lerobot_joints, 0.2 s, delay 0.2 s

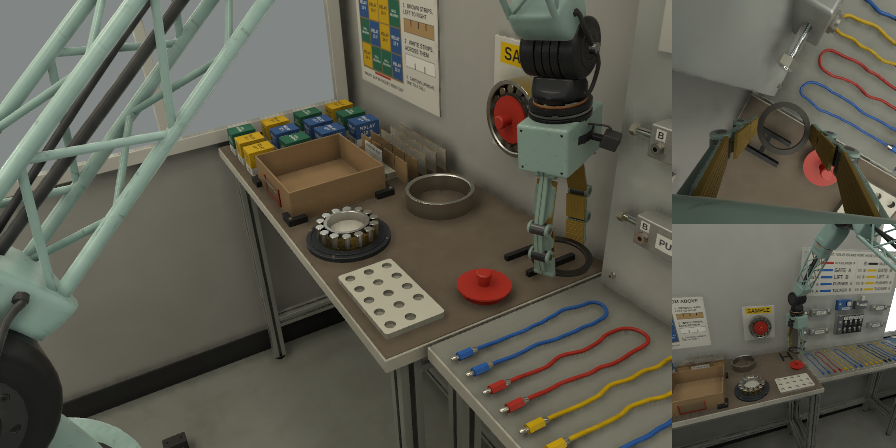R joints -17 47 97 -6 32 90, 835 228 71, 7 -3 -100, -92 -38 -6, 101. Torso joints 153. Camera 197 -421 646, 30 81 -50, 91 -40 -11
{"j1.pos": -17.1, "j2.pos": 47.5, "j3.pos": 97.5, "j4.pos": -6.0, "j5.pos": 31.7, "j6.pos": 89.8, "grip.pos": 57, "t1.pos": 153.4}

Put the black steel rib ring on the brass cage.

{"j1.pos": -20.5, "j2.pos": 45.6, "j3.pos": 100.8, "j4.pos": -5.0, "j5.pos": 29.4, "j6.pos": 76.1, "grip.pos": 52, "t1.pos": 153.3}
